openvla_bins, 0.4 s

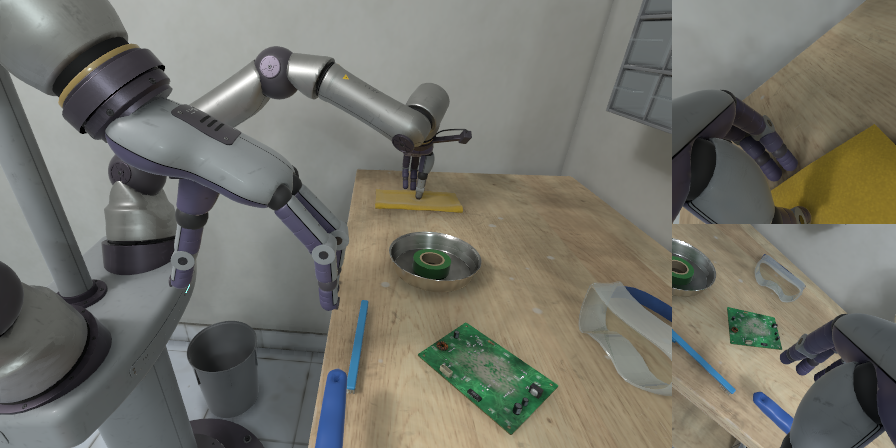R -70 42 312, 0 88 47, 100 -1 2, 106, tips 16 -12 136, 28 115 137, 6 116 138, -18 116 134. L 207 -87 907, 0 88 47, -13 46 -88, 33, tips 17 -27 137, 25 -76 138, 5 -77 138, -14 -77 134. Camera 372, 0 -88 -47

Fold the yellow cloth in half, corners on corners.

128 128 128 128 128 128 255 128 128 128 128 128 128 128 128 128 128 128 128 128 126 127 128 128 128 51 128 123 128 128 134 128 128 134 128 129 135 128
